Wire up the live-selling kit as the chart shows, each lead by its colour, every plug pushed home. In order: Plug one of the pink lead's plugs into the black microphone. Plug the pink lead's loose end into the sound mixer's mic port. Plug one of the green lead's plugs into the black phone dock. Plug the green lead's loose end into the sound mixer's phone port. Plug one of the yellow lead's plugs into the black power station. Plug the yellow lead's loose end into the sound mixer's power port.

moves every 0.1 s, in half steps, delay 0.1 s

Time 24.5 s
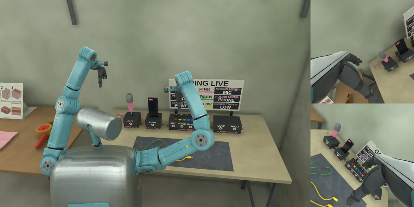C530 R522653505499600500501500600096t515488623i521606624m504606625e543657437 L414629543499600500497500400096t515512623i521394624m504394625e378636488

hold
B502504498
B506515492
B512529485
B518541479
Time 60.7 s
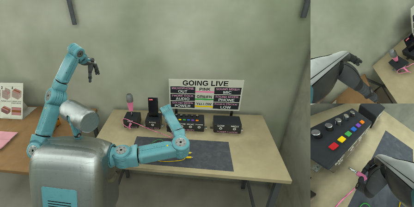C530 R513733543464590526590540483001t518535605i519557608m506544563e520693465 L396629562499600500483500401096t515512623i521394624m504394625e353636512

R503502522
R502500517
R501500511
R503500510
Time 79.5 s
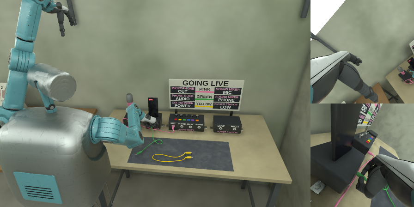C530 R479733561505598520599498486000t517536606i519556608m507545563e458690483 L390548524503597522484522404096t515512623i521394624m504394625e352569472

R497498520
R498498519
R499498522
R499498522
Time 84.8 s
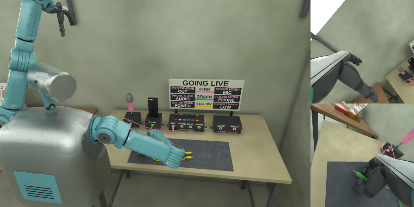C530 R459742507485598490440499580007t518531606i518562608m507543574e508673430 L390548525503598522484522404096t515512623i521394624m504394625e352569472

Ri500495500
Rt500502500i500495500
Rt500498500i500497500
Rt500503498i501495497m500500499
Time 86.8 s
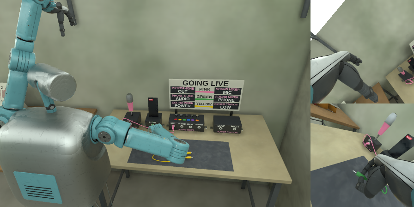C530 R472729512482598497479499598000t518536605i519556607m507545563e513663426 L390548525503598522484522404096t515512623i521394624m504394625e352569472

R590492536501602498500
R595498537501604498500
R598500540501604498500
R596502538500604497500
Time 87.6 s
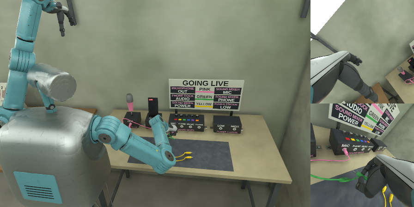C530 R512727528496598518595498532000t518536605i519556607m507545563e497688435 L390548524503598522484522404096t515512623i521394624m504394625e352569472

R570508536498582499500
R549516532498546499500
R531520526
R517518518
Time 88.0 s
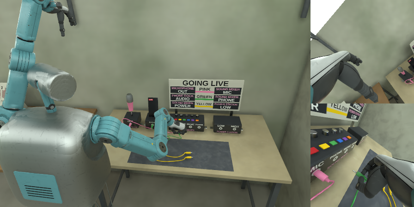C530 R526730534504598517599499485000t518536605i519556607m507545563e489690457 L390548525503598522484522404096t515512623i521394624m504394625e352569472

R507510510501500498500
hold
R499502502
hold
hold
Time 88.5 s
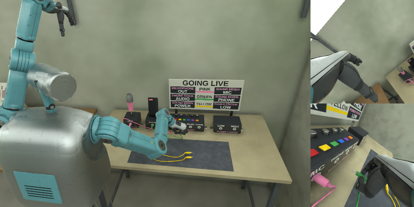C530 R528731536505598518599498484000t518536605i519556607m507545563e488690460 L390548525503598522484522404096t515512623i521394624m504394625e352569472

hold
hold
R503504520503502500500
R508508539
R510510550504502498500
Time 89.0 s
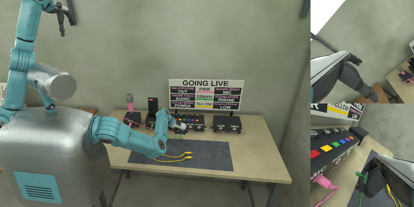C530 R528732538505598519599498484000t518536605i519556607m507545563e487689461 L390548524503598522484522404096t515512623i521394624m504394625e352569472

R509508547506502499500
R508506536
R503502525
R502500517
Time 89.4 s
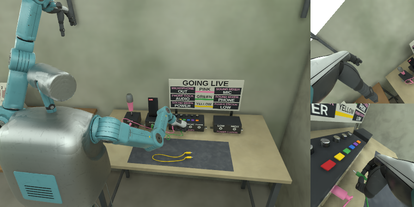C530 R530734547505598521598498482000t518536605i519556607m507545563e484686471 L390548525503598522484522404096t515512623i521394624m504394625e352569472

R501498511
R503500510
R503500510
R501500511
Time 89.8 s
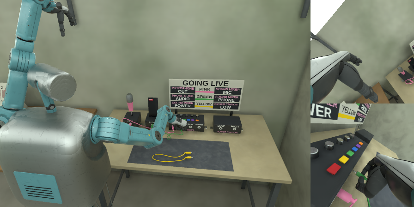C530 R531734550505598521598498482000t518536605i519556607m507545563e483684474 L390548525503598522484522404096t515512623i521394624m504394625e352569472

R500498510
hold
hold
R500500503
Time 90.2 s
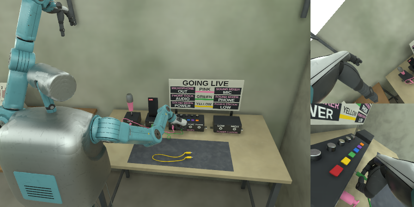C530 R531734551506598521598498482000t518536605i519556607m507545563e482683476 L390548524503598522484522404096t515512623i521394624m504394625e352569472

hold
hold
hold
R496500505
R493500510
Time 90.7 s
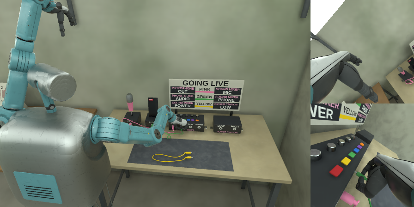C530 R531734552506598521598498482000t518536605i519556607m507545563e482683476 L390548524503598522484522404096t515512623i521394624m504394625e352569472

R493498512
R495500514
R498500516
R498498519
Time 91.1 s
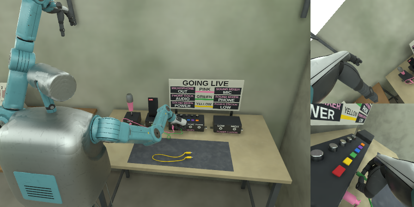C530 R531734552506598521598498482000t518536605i519556607m507545563e482682477 L390548524503597522484522404096t515512623i521394624m504394625e352569472

R498498519
R497498520
R497500520
R497500520
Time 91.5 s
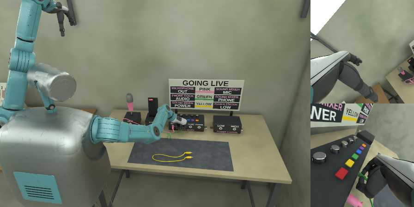C530 R531734554506598521598498482000t517536605i519556607m507545563e481681480 L390548524503597522484522404096t515512623i521394624m504394625e352569472

R497498520
hold
hold
hold
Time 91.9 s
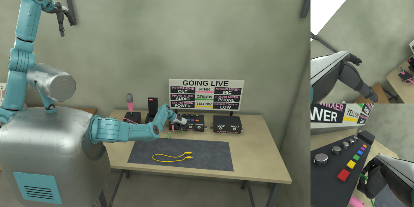C530 R531734555506598521598498482000t515536605i519556607m507545563e480679481 L390548524503597522484522404096t515512623i521394624m504394625e352569472

hold
Rt502506497i501492496 L497482500509502494500e473496519
Rt499500500i500499500 L496496505506502495500e439494544
Rt500499500i500501500 L492532517496500502500e427494553
R494502508500500500500t500498500i500501499 L492548524489498504500e443498542
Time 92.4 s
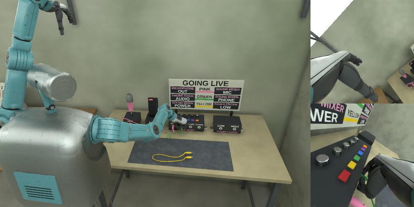C530 R531733556506597522598498482000t515536605i518557608m507545563e480679482 L390546523506596526483527405096t515512623i521394624m504394625e346568476

Rt501497501i500501499 L493534515e459498531
Rt500497500i500501499 L495522506
Rt501494502i499506500m500499504 L495518506498500499500
R496502499t501496501i499507500m500500506 L490528513497498498500
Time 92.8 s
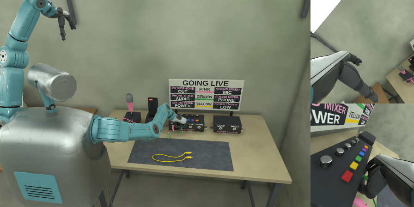C530 R531733557506597522598498482004t515533605i518561608m507545563e480679482 L388554527503597522484522404096t515512623i521394624m504394625e336568483

R498500496t502497501i499506500m500500506 L482560527
R500500493t502499500i500502500m499500506 L470592540495498496500e408534568
R499494492i500499500m499499505 L462614549492498497500e402546569
R499488489 L461622551492498497500e408552558
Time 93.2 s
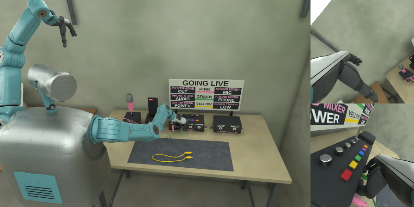C530 R531733556506597522598498482012t516529606i517567608m507544570e480680481 L385565532504598521485521403096t515512623i521394624m504394625e324573493

R498472486m500500502e520508477 L464626550494498498500e412554546
R494460478i500499500 L466630552492498497500e420558539
R478452466 L464632550494498495500e426564537
R459458451m500500501 L461634548494498495500e432570533
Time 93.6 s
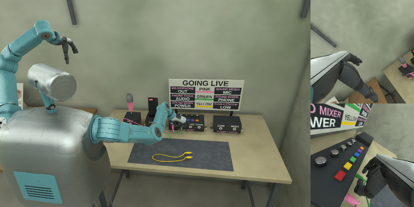C530 R530728553506597522598498482011t517529606i517566608m506543573e484682476 L377592543506598516488517402096t515512623i521394624m504394625e305584504

R440466444500496500500 L460636540492498497500e435574529
R426472449500488500500 L459636531492498497500e439578524
R416478458503474500500 L459638521495496496500e438580515
R409484468506458499500 L456638514495496496500
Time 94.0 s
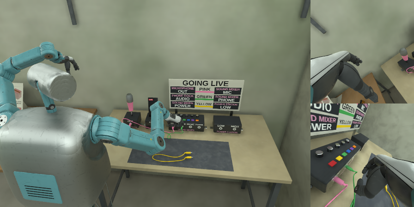C530 R520721544506597523599497484011t517529606i517566608m506543574e486689464 L370617551509599512489513401096t515512623i521394624m504394625e291599510

R405486476507450498500 L455638506494498495500
R402486480507448498500 L456636499494498495500
R401486482506448495500 L456636492492496497500
R399486483506448495500e510504457 L457634487492496497500e451564478
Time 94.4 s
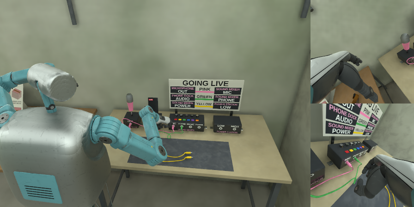C530 R499717537500596528598495518011t517529606i517566608m506543574e488693451 L360649553512599508492509401096t515512623i521394624m504394625e279616510

R401486485508450493500e512498464 L455636483494498495500e452562471
R404486484508450493500 L453636482495498496500e457562467
R409490484505454494500 L457626484495498496500
R420490486505458494500 L463610486495498496500
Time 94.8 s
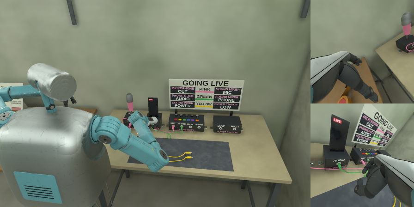C530 R480714535495595532587489548011t517529606i517566608m506543574e490694443 L352674550514599504494505400096t515512623i521394624m504394625e269630505

R440492489505468496500 L473584489497498498500
R460494492504480498500 L482556494498498499500
R480498497501490498500 L491528498
R494498501500496500500 L497510500
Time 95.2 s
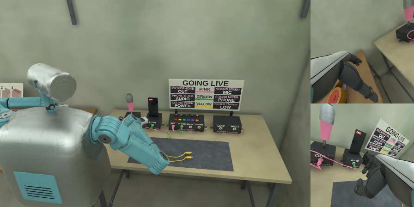C530 R464712532490594533570483569011t517529606i517566608m506543574e490694441 L344696547516599502496502400096t515512623i521394624m504394625e265638500

R500500500
hold
hold
B500499500
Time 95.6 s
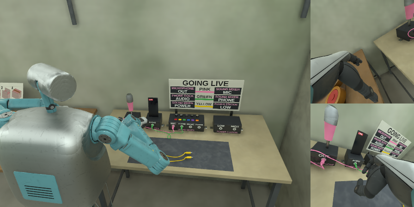C530 R464712532489594533569483570011t517529606i517566608m506543574e490694441 L344698547516599502496502400096t515512623i521394624m504394625e264639500

B500495500
B500489500
B500483500
B500477500
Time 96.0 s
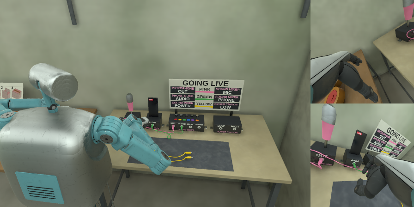C530 R467712531489594533569483570011t517529606i517566608m506543574e493694440 L347698547517599502496502400096t515512623i521394624m504394625e267639499

B500472500
B500466500
B500460500
B501455500
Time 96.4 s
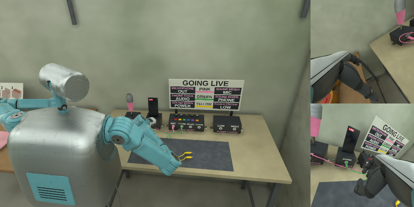C530 R480712529489594533569483570011t517529606i517566608m506543574e504694438 L360697545517599502496502400096t515512623i521394624m504394625e278639497

B501451500
B500447499
B500443499
B500439500
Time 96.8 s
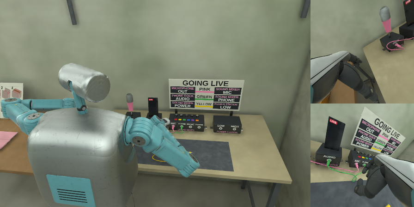C530 R502712526489594533569483570011t517529606i517566608m506543574e525694435 L382698541517599501496502400096t515512623i521394624m504394625e300639494

B501435500
B501433500
B500431500
B500429500
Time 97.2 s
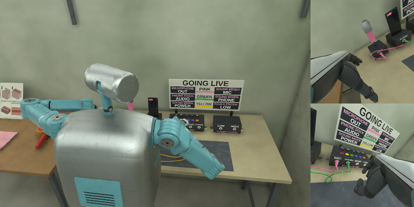C530 R530712521489594533569483570011t517529606i517566608m506543574e553694431 L411697537516599502496502400096t515512623i521394624m504394625e327639490

B501428499
B501427499
B500427500
B500427500
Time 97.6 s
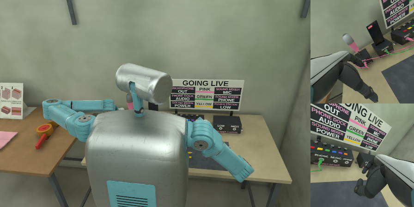C530 R562712516489594533569483570011t517529606i517566608m506543574e584694425 L443698532516599501496502400096t515512623i521394624m504394625e359639485

B501428500
B501430500
B500432500
B500434499
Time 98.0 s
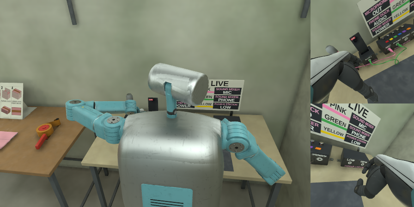C530 R593712511489594533569483570011t517529606i517566608m506543574e616694420 L474697527516599501496502400096t515512623i521394624m504394625e390639480

B500437499
B501440500
R499500502 B501444500
L498500499498500499500 B500448500
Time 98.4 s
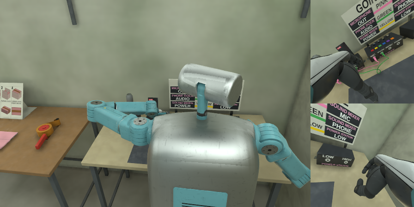C530 R620712507489594533569483570011t517529606i517566608m506543574e643694416 L501697523516599502496502400096t515512623i521394624m504394625e418639476

L498500499 B500452500
B500457500
B500462499
B500468499
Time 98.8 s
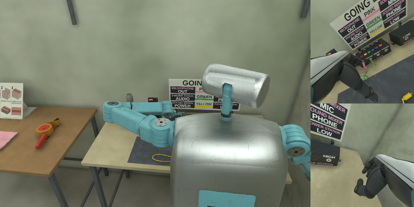C530 R640712503489594533569483570011t517529606i517566608m506543574e664694412 L521697519517599501496502400096t515512623i521394624m504394625e439639472

B501474500
B501480500
B500485500
B500491500
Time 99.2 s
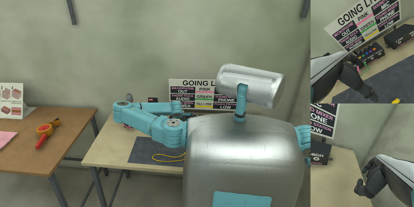C530 R651712502489594533569483570011t517529606i517566608m506543574e676694410 L532697518517599501495502400096t515512623i521394624m504394625e451639471

hold
hold
hold
Lm500503500
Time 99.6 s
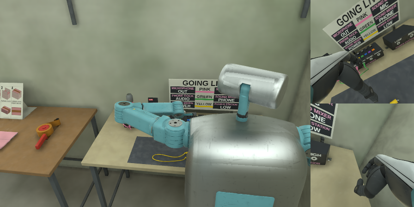C530 R652712502489594533569483570011t517529606i517566608m506543574e679694410 L533698518517599501496502400096t515512623i521394624m504394625e453639470

Li498500500m500520498
Li496500500m500547483
Li495500500m502556459
Lm502540454
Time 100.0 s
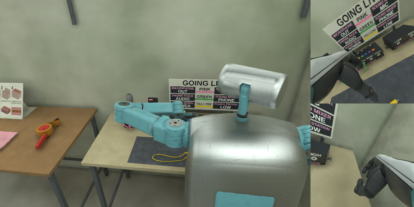C530 R652712502489594533569483570011t517529606i517566608m506543574e678694410 L533697518517599501495502400091t515512623i519394624m504417622e453639470

Li498500500m502516466
hold
hold
L499520482t500499500i499501500
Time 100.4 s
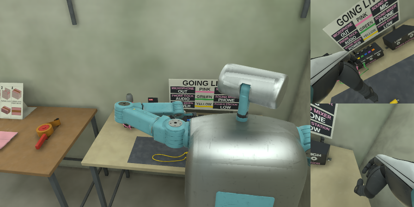C530 R652712502489594533569483570011t517529606i517566608m506543574e678694410 L533697517517599501495502400072t515512623i516395624m506456575e453639470

L500542460500498500500t500494501i499507501
L498564440t500489501i500511501
L497578428500498500500t500486500i500514498
L497586422500498500500t500487496i500513492
